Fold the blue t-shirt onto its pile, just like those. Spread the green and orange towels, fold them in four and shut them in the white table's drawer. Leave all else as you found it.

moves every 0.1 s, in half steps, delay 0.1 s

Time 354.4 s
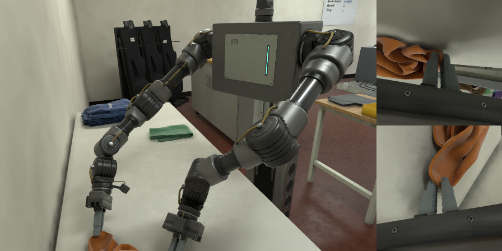C522 R423658412502570428502428430009e455579505 L483659384465562429590500456007e550572400

L500500500500500500497
hold
L500498500500500500503
R501500502500500500503
hold
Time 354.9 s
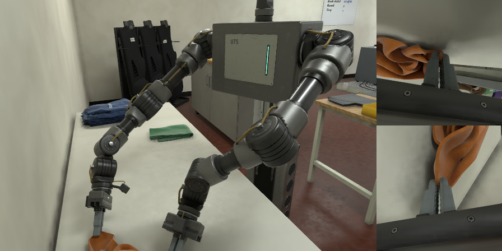C522 R423658412502570428502428430005e455579505 L483658384465562429590500456005e550572400

hold
R500500500500500500497
L502500499501500502495
hold
L500500500500500500500
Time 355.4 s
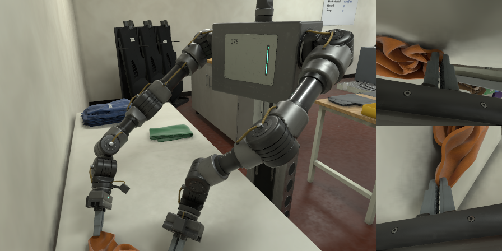C522 R423658412502570428502428430004e455579506 L483658384465562429590500456003e550572400

hold
L501500502
hold
hold
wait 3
R501498502
